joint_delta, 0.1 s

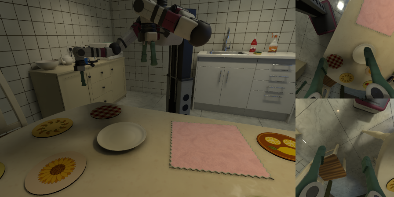R joints 50 4 46 9 -94 11, 561 -212 856, 0 0 -100, 0 100 0, 100. L joints 18 70 130 -93 115 -132, 276 299 1047, 0 0 -100, 0 100 0, 100. Torso joints 802. Camera 572 964 1149, -37 -85 -37, -92 40 -1

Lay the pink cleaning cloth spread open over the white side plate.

R501501499501500500500 L500502501502499501500 T473
